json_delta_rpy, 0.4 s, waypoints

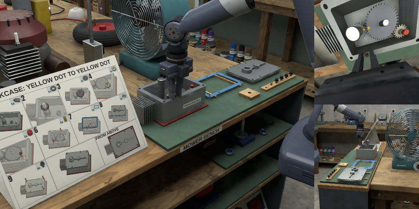R 535 140 110, 1 0 -100, -22 -97 0, 21. Base. Camera -48 1046 653, 52 -71 -48, -81 -59 0

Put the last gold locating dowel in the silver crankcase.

{"arm": {"position": {"x": 0.7, "y": -0.7, "z": 17.3}, "rotation": {"roll": -0.1, "pitch": -0.2, "yaw": 0.5}}, "base": {"forward": 0.0, "left": 0.1, "turn_left": 0.0}}
